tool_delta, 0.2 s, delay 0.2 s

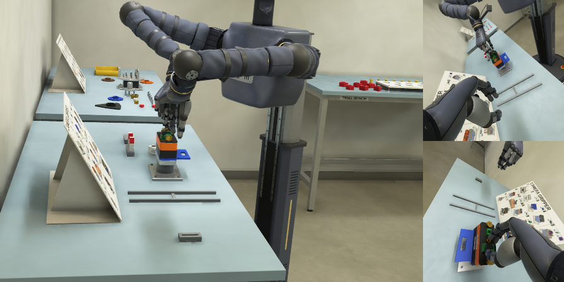R -99 471 1896, -1 100 1, -26 1 -97, 21, tips 15 29 124, 24 65 126, 7 65 125, -10 40 62, -22 40 56. L -59 403 1538, 0 100 0, 30 0 -96, 26, tips 14 -26 124, 24 -67 125, 6 -67 125, -10 -40 66, -22 -39 60. Base. Camera 1490, 2 27 96, 100 -8 0

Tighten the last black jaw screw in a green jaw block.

R500500499500501435501t500500500i500499500m500500500r500500503l501500502 L500501500500500500501t500500500i500500500m500500500r500500500l500500500 B500500500
